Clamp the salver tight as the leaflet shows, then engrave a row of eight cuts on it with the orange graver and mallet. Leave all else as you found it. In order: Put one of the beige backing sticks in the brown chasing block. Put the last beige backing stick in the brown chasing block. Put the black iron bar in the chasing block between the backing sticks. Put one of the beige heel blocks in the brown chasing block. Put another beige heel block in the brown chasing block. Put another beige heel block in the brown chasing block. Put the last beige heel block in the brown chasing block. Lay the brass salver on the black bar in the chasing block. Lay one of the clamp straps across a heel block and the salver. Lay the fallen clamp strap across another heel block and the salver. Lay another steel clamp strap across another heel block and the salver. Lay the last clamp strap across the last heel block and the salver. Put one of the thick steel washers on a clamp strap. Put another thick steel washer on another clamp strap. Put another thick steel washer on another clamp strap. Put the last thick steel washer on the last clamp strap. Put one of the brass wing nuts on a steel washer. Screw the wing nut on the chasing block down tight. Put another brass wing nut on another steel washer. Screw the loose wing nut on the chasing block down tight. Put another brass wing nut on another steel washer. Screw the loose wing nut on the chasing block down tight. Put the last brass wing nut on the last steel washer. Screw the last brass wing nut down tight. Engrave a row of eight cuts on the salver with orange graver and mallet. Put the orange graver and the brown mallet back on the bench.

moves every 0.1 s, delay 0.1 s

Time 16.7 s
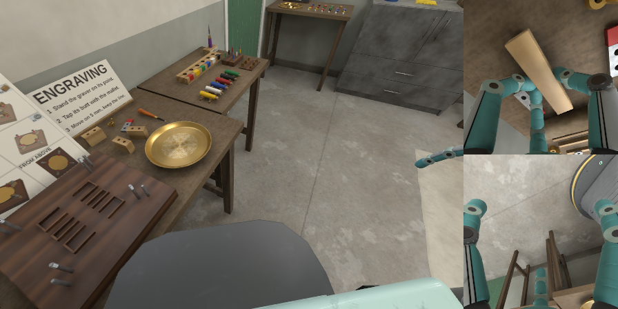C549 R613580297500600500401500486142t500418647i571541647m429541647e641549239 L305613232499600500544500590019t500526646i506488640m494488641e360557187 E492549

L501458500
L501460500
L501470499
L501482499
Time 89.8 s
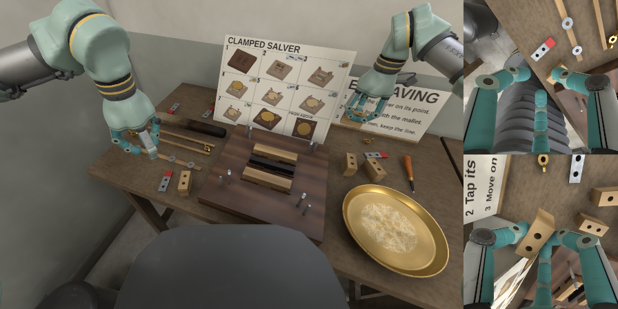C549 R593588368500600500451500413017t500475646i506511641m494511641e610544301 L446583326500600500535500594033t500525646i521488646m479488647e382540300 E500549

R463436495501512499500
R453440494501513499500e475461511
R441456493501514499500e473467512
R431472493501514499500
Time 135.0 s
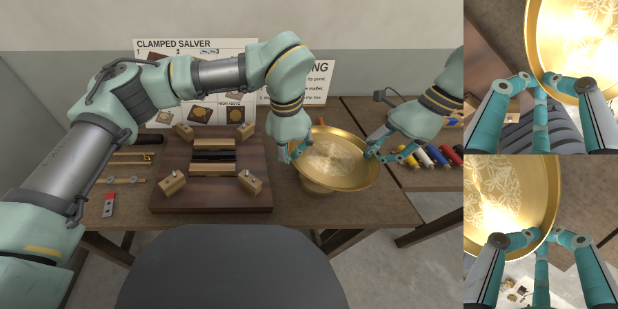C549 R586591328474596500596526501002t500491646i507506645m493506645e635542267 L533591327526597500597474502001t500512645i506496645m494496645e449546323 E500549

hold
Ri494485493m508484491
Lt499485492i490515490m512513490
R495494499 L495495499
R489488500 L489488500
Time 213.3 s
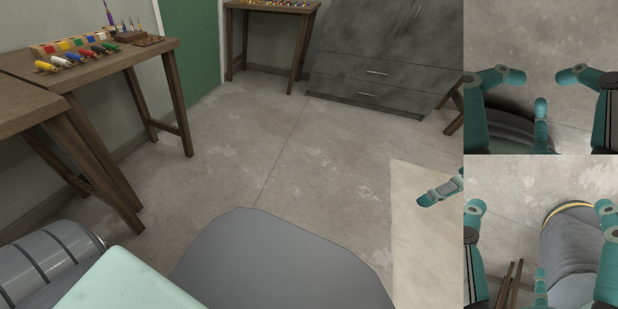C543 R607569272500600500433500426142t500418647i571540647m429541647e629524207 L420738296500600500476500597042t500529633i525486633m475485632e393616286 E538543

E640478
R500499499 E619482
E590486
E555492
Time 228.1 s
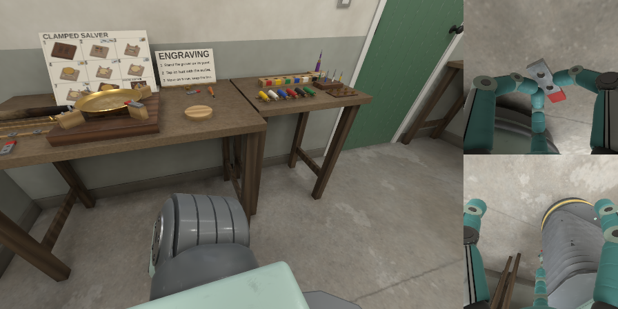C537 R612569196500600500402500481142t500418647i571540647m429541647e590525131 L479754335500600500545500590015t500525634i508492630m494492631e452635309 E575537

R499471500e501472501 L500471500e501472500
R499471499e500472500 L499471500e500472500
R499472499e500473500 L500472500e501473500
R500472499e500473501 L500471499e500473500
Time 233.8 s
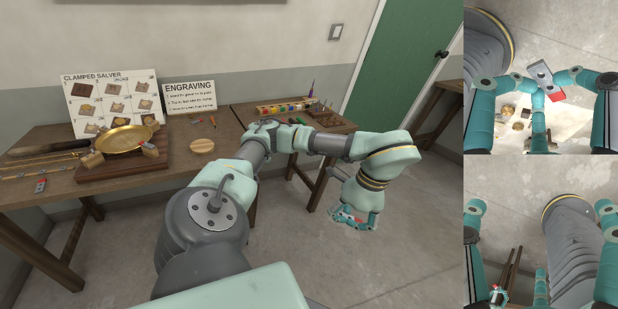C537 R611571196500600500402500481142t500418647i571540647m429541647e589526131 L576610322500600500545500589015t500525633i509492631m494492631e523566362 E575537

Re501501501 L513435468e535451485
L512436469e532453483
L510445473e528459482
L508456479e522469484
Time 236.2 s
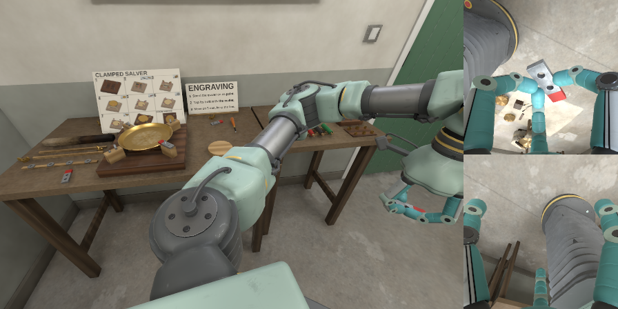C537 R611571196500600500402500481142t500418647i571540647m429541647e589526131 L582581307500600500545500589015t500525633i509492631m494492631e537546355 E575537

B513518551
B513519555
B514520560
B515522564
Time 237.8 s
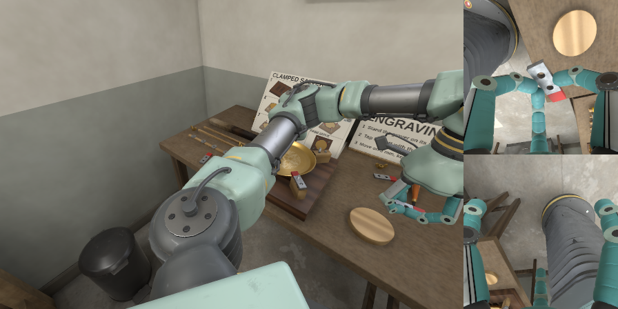C537 R611571196500600500402500481142t500418647i571540647m429541647e589526131 L582581307500600500545500589016t500525633i509492631m494492631e536546355 E575537

B520531587
B520530587
B520530586
B520530585
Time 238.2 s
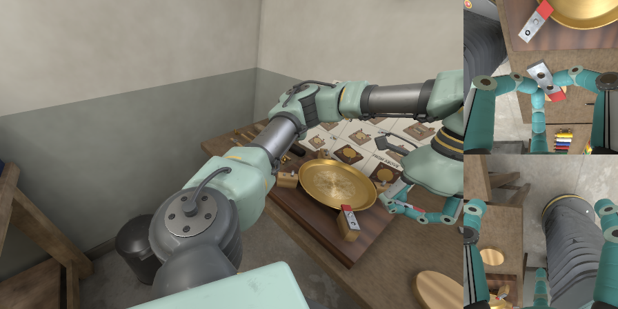C537 R611571196500600500402500481142t500418647i571540647m429541647e589526131 L582581307500600500545500589016t500525633i509492631m494492631e536546355 E575537

B519530583
B519529581
B519528579
B518527576
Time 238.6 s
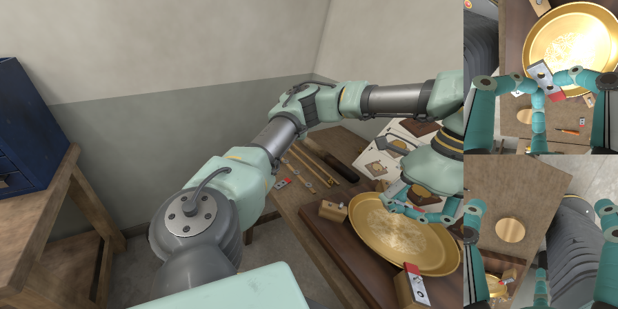C537 R611571196500600500402500481142t500418647i571540647m429541647e589526130 L582581307500600500545500589016t500525633i509492631m494492631e536546355 E575537

B517526573
L498498499 B516525571
B516523568
B515522564
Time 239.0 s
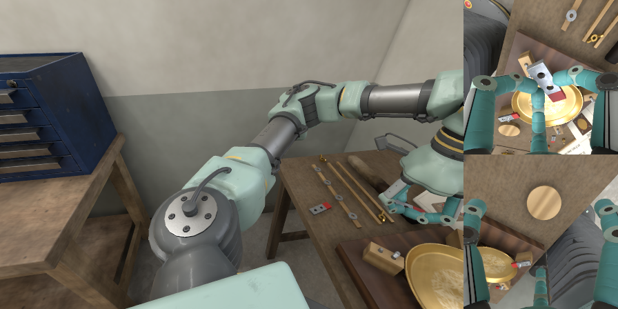C537 R611571196500600500402500481142t500418647i571540647m429541647e589526130 L582581307500600500545500589016t500525633i509492630m494492631e537546355 E575537

B514521560
B514520556
B513518551
B511516546
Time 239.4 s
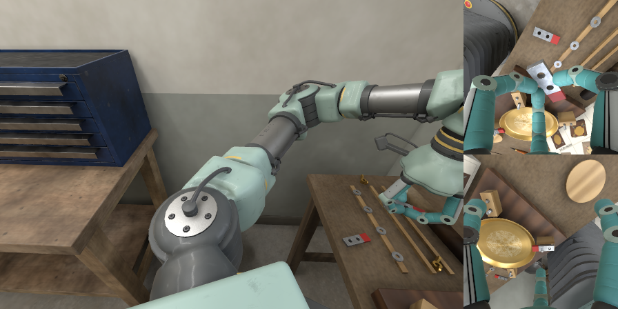C537 R611571196500600500402500481142t500418647i571540647m429541647e589526130 L582581307500600500545500589016t500525633i509492630m494492631e537546355 E575537

B510514542
B509513538
B508511532
B507509527
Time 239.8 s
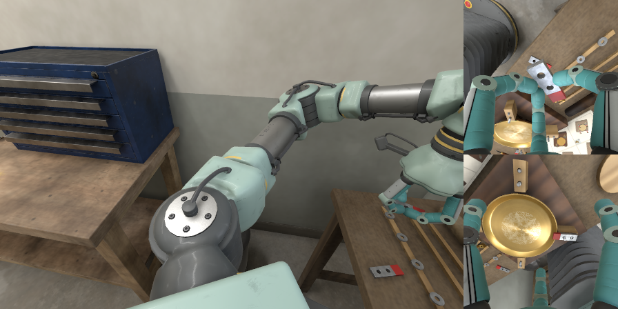C537 R611571196500600500402500481142t500418647i571540647m429541647e589526130 L582580307500600500545500589016t500525633i509492630m494492631e537546355 E575537

B506507522
B504506517
B503504511
B501502505
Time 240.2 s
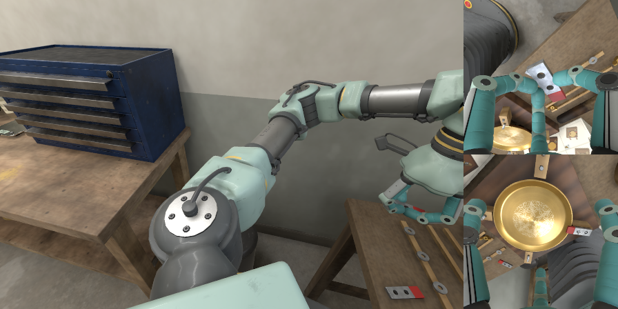C537 R611571196500600500402500481142t500418647i571540647m429541647e589526130 L582581307500600500545500589016t500525633i509492630m494492631e537546355 E575537

hold
hold
hold
hold
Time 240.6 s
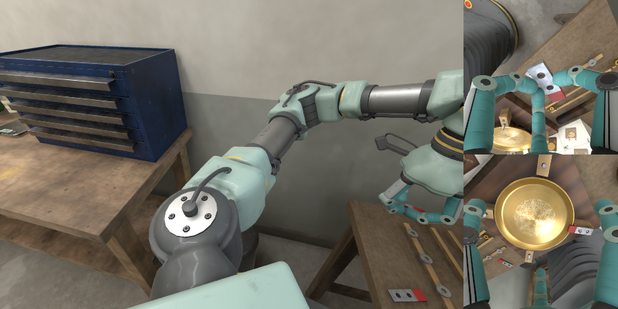C537 R611571196500600500402500481142t500418647i571540647m429541647e589526131 L582580307500600500545500589016t500525633i509492630m494492631e537546355 E575537

hold
R499499500
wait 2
E498500
E485502
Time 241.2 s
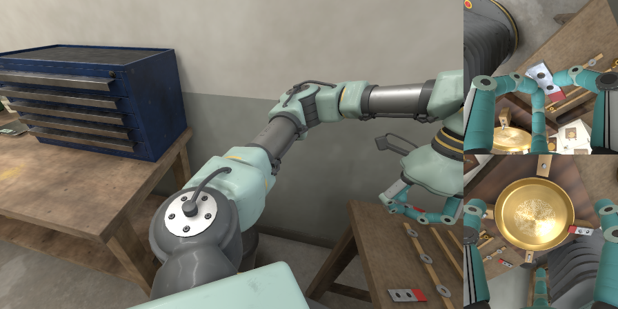C537 R611571196500600500402500481142t500418647i571540647m429541647e589526131 L582580307500600500545500589016t500525633i509492630m494492631e537546355 E574537

E461505
E430508
E400512
E374516
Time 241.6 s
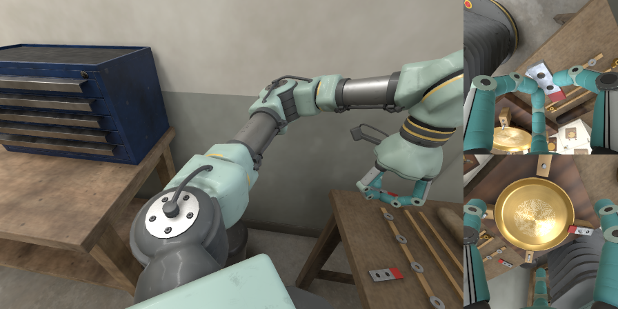C538 R615570218500600500407500463142t500418647i571540647m429541647e605526150 L566580322500600500527500596016t500525633i509492630m494492631e513545360 E564539

E354518
E341520
E337520
E341520
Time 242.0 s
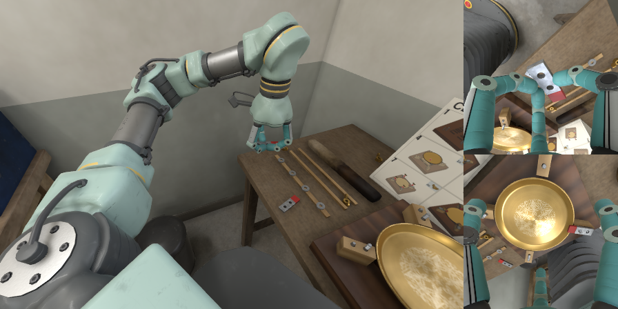C543 R598568289500600500446500416142t500418647i571540647m429541647e630524228 L497578345500600500466500594016t500525633i509492630m494492631e432544345 E528543

E354518
E374516
E401513
E433509
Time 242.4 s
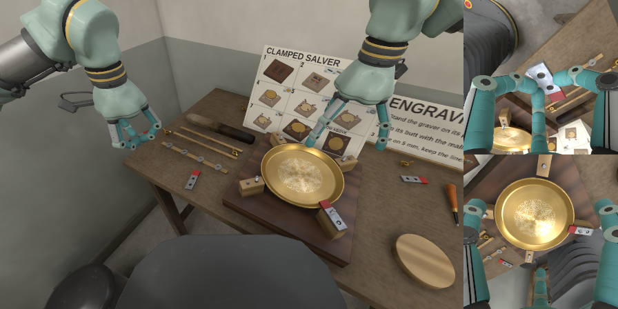C547 R543567337500600500505500400142t500418647i571540647m429541647e605522306 L429576324500600500418500557016t500525633i509492630m494492631e375542286 E493547

hold
hold
hold
hold
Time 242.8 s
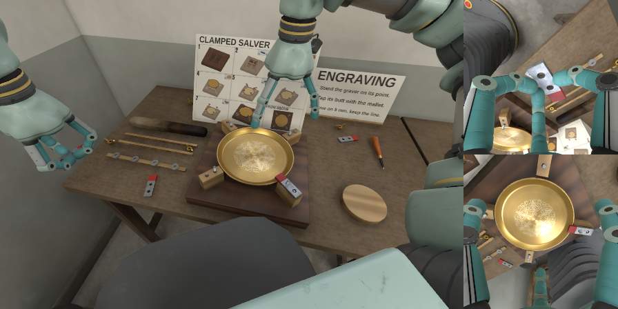C549 R524566344500600500522500403142t500418647i571540647m429541647e590522324 L413576312500600500409500542016t500525633i509492630m494492631e367541265 E483549

hold
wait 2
R510503503500512500500t500508500i494497500m507496500 L514501500500503499500e505500508
R521508507500525500500t500512500i490494500m511494500 L530504502501506499500e512501518
R534514511500540500500t500511500i490495500 L552507504501511498500e523504532
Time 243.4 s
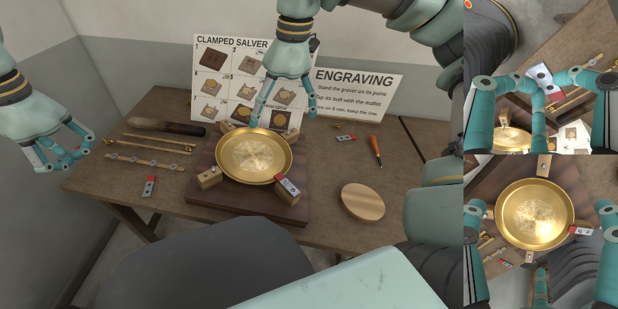C549 R525567345500600500516500401139t500422647i567539647m433539647e592523324 L415576311500600500410501543016t500525633i509492630m494492631e369541267 E483549

R542518514500549500500t500509499i491495499m509495499 L569510505501514497500
R546520516500554500500t500506500i491495500m509494500 L579511505501516496500
R547520517500555500500t500505500i490495500m510494500 L582511505502516495500
R546520516500556500500t500505500i490494500m510494500 L582512505501516495500
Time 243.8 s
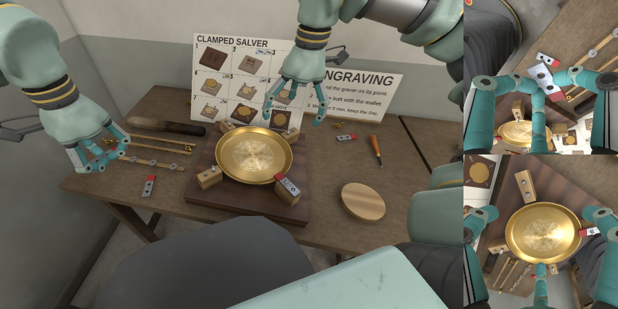C549 R538572350500600499463499407113t500434647i555532647m445532647e601530319 L437579314503600500418502557016t500525633i509492630m494492632e380544281 E483549

R545520516501556500500t500507500i490494500m510494500 L581512506501517495500
R545520516501556499500t500508500i490494500m510494500 L581512506501517495500
R546520516500556499500t500508500i490494499m510494499 L581512505501517495500e562517538
R546520516500556499500t500508500i490494495m510494495e512514492 L580512505501516495500e564518533
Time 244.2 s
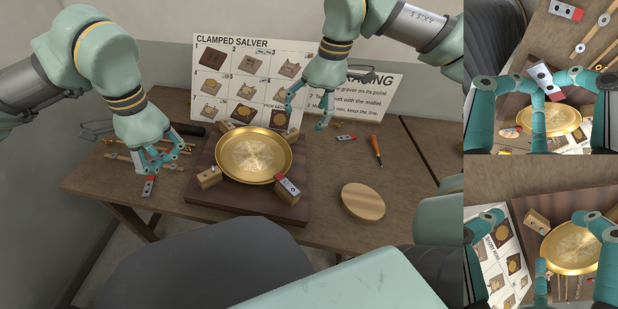C549 R553580356500600500414500448089t500442647i543525647m457525647e609537314 L464584316508600500430506571016t500525633i509492630m494492632e399549296 E483549

R546519516500556500500t500508500i490494491m511494491 L575512505500516495500
R545519516501556500500t500509499i489494487m512494487 L560513504500513496500
R545519515501556500500t500511495i491495490m509495490 L542513502500509497500
R545520515500556499500t500512492i497498495m503498495 L523509500
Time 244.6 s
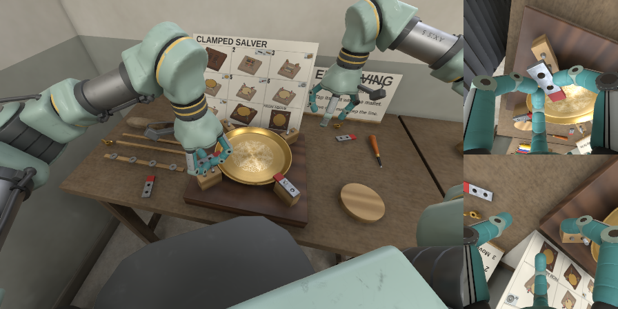C549 R568587361499600500401499510060t500453646i529517636m472516636e614543309 L487589318513599498444509582016t500525633i509492630m494492632e417554303 E483549

R545519515500556499500t500512489i498499499m502499499
R545520516500556499500t500511491i498499499
R546520516501556499500t500507499i494497498m505497498
R545520516501556500500t500496504i499500500m501500500
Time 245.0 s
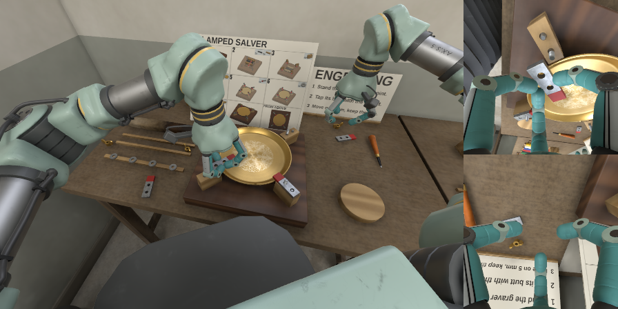C549 R583594367500600499427500568044t500469635i526515633m475515633e617547306 L492591318514599498446509584016t500525633i509492630m493492632e419555304 E483549

R543519515501553500500t500498500m499500500
R533521511500541500500t500502495i502501501
R521521507500526499500t500503496i499499499m501499499
R510515502500513499500t500504498i494496497m507496497
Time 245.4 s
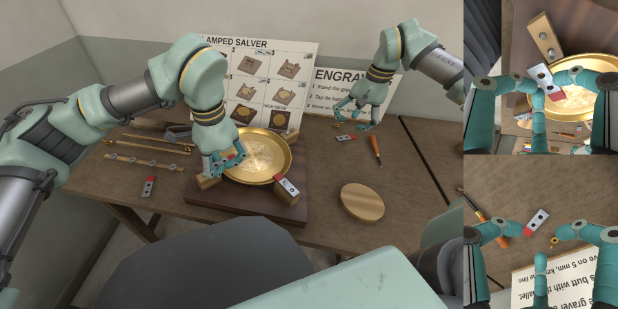C549 R597602372499600499474500596043t500469634i525515633m475514632e618551305 L492591318514599498446509584016t500525633i509492630m493492632e419555304 E483549

Rt500499500i499499500m501500500
R500501499t500505497i497498498m504498498
Rt500501499i504502502m496503502
hold
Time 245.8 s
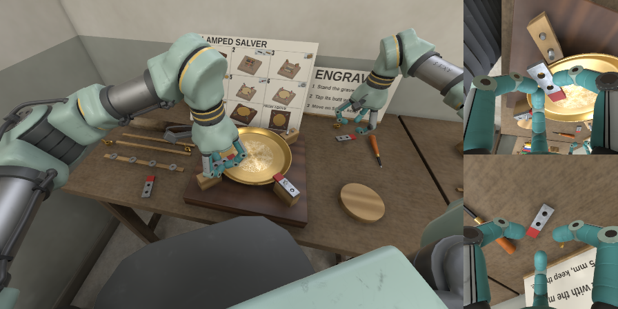C549 R598605373500600499481501598036t500472632i521512631m479512631e618551305 L492591318514599498446509583016t500525633i509492630m493492632e419555304 E483549

Rm496502502
hold
Rt500499500
R498498499 L498499498
hold
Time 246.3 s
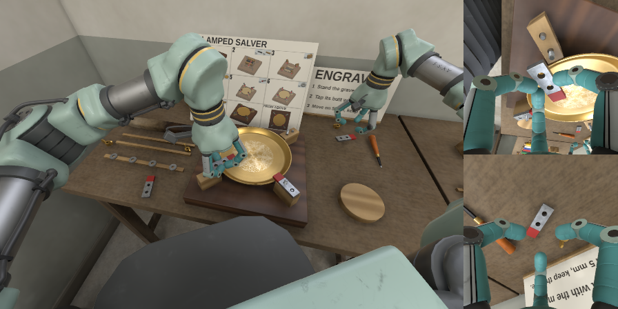C549 R598605373500600500481500598042t500471632i525514633m475514633e618551305 L491591318514599498446509584016t500525633i509492630m493492632e419555304 E483549

hold
hold
hold
R500506500 L492500499501500499500
R500515501501501500500 L484501499502501499500
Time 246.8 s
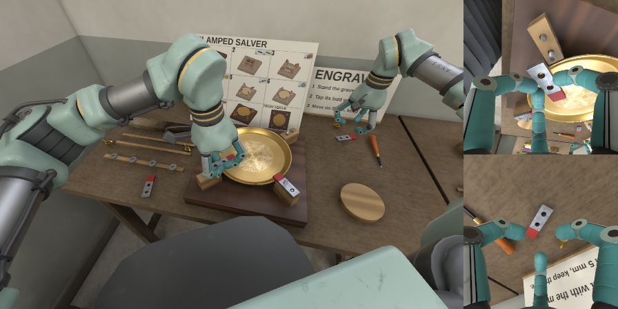C549 R598605373500600500481500598042t500471632i525514633m475514633e618552305 L491591318514599498446509584016t500525633i509492630m493492632e418555304 E483549

R500524502 L478502498503501498500
R500528502 L478503498
R501528501 L484503498
R501526500 L491504499
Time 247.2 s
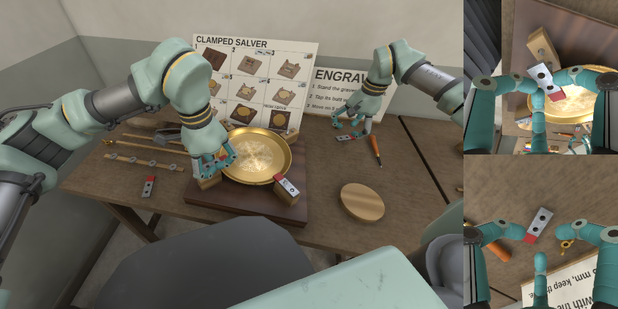C549 R598613374500600500482500598042t500471632i525514633m475514633e618555306 L485592318516599500447508584016t500525633i509492630m493492632e411557301 E483549

R501521499 L497504499
R500515499 L499504499
R499508499 L499503499
L499502499
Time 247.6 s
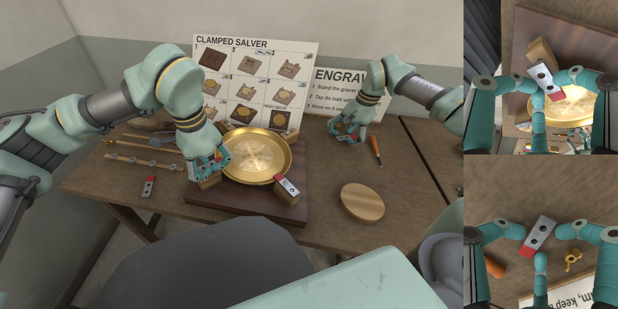C549 R599620374500600500482500598042t500471632i525514633m475514633e617557306 L484594318516599500447508584016t500525633i509492630m493492632e410558301 E483549

L499501499
L499501498
hold
L500500498
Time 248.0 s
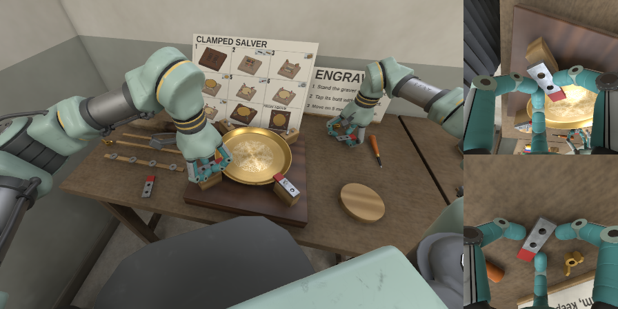C549 R598621374500600500482500598042t500471632i525514633m475514633e617557306 L484595318516599500447508584016t500525633i509492630m493492632e410559301 E483549

L500501498
L500502499
hold
hold
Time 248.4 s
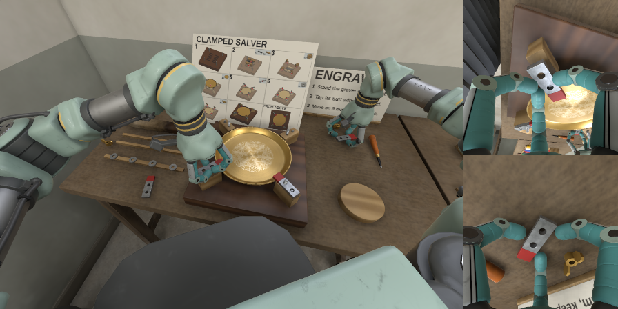C549 R598621374500600500482500598042t500471632i525514633m475514633e617557306 L484596318516599500447508584016t500525633i509492630m493492632e410559301 E483549

hold
hold
Rt500506500i495497500m505498500 L499502498501500500500
L499505498
Rm505497500 L499508498
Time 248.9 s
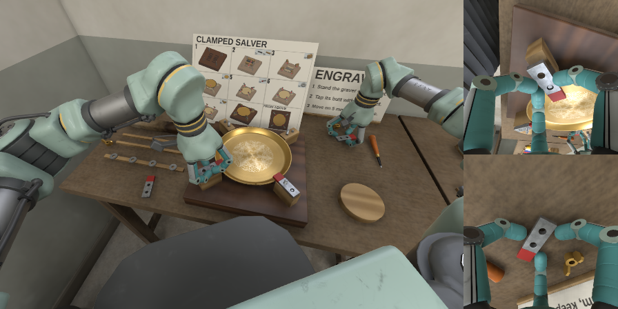C549 R598621374500600500482500598035t500475632i522513633m478513633e617557306 L484597318516599501447508584016t500525633i509492630m493492632e410560300 E483549

Rt500503500i495497500m504497500 L499508499501499500500
Rt500498500i499500500m504497500 L500506499
Rm505497500
Rm505497499
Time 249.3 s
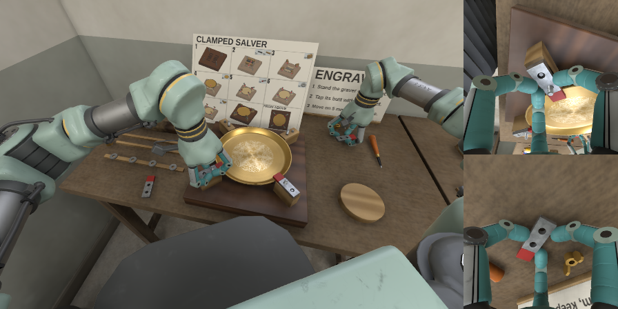C549 R599621374500600500482500598030t500474633i520512633m482511633e617557306 L484599318516599502446507584016t500525633i509492630m493492632e410562300 E483549

Rt500501500i499499499m501499499
Rt500505499i495496497m503497497
Rt500508497i491494495m507495495
Rt500509495i489493493m510494493
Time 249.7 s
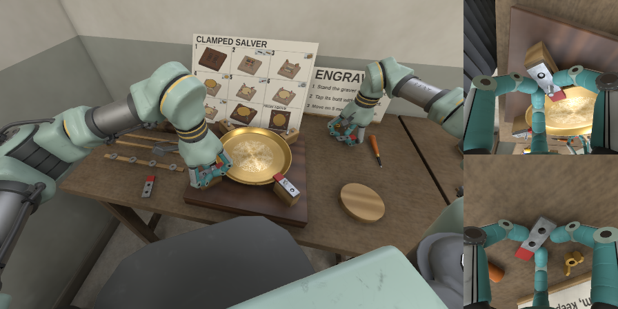C549 R598621374500600500482500598025t500476633i516510631m485510632e617557306 L484600318516599502446507584016t500525633i509492630m493492632e410562300 E483549

Ri492494495m508494494 L499498499
Rt500510496i494494497m506493496
Ri497494498m503492497
R499496498t500510495 L499499499t500493496i500503499m501504498
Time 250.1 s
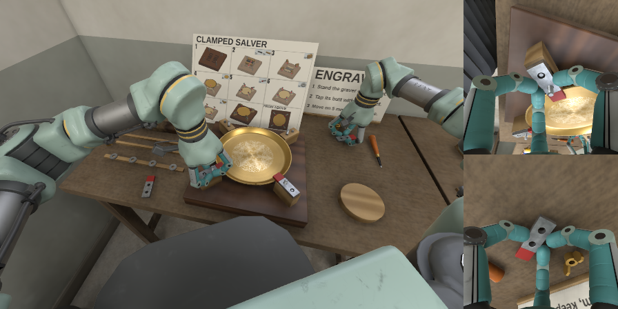C549 R598621374500600500482500598019t500476633i511510630m490510630e617557306 L484599318516599502446507584016t500525633i509492630m493492632e410562300 E483549

R500493498 Lt500500501i499500500m501500500
R500487499 Lt500502500i501499500m499499500
R500480499i498493497m502491496 Lt500503500i503499500m497499500
R499472499 L499492498t500504499i504498500m496498500
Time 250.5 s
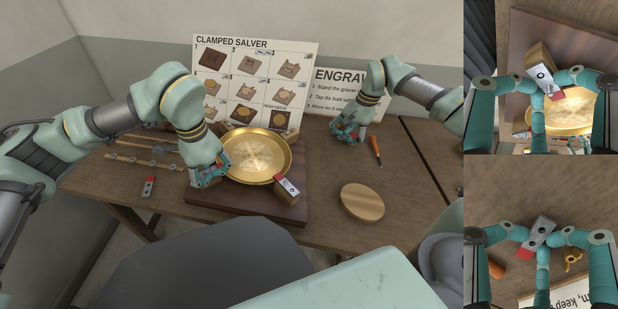C549 R599618374500600500482500598019t500476633i511510630m490510631e618556306 L484600318516599502446507584019t500527634i510491631m493491632e409562300 E483549

R499462498 L499481498t500507499i510495500m488495500
R499458498t500510494i499493497m502490496 L488474496500500501500t500505500i513495501m485494500
R499461498 L469475492t500500499i511496502m486496501
R499471498i500493498m501490497 L448482487500500502500t500497500e458489481
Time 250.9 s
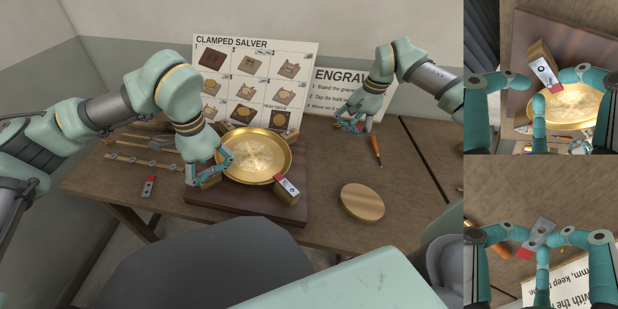C549 R598606374500600501482499598019t500476633i511510630m490510631e618552306 L480593317515599502446507584039t500533633i522486631m479486632e407557299 E483549

R499482499 L433487484500500502500i503499501
R499491499e498495503 L425491482500500503500t500498500
L422492481500500503500i501500500
L421493480499501503500
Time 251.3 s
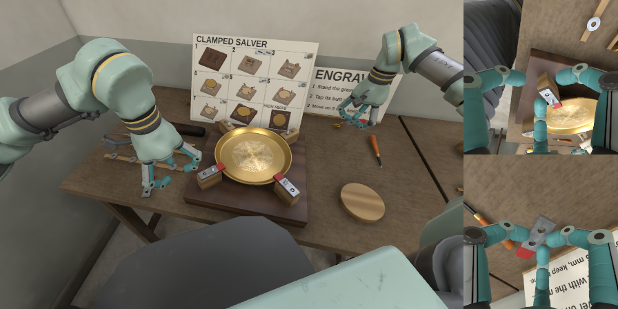C549 R599603374500600500482500598019t500476633i511510630m490509631e618551306 L457590312512599502446505584041t500529633i524485632m475486633e388555288 E483549

Ri501493499m500490497 L421493480499501503500
L421493480499500503500e448491444
L421493481500500503500
L421493481499500503500
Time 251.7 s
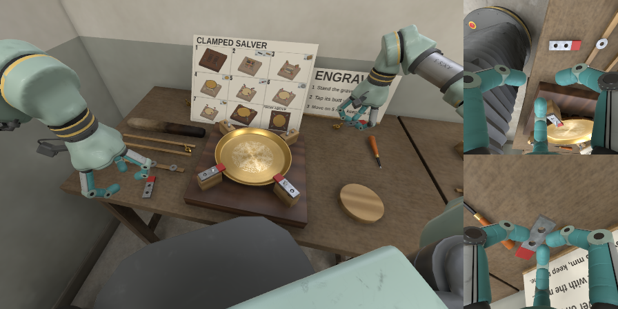C549 R599603374500600500482500598019t500476633i511509631m490509631e618551306 L431588306509600501446504584041t500529633i525485632m475486633e369551269 E483549

L420492481499500504500
Rt500511493i502492498 L420493480
L421493480500500503500
L421493480500500503500
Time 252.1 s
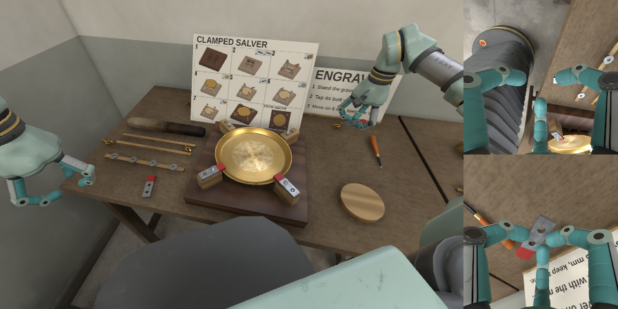C549 R599602374500600500482500598019t500476633i511509631m490509631e618551306 L405586301506600501446503584042t500529633i525485632m475486633e358547248 E483549

Rt500510495i495495495m505494494 L421493481500500504500
L421493481
L421493481500500504500
L429494482
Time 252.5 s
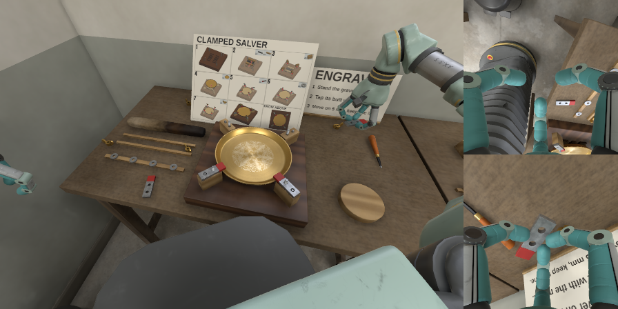C549 R599602374500600500482500598018t500476632i510510629m492510630e618551307 L379584295503600501446501584042t500529633i525485632m475486633e354544230 E483549

Ri498494497m502493497 L441495485500501503500
L459496489
L477497493
hold
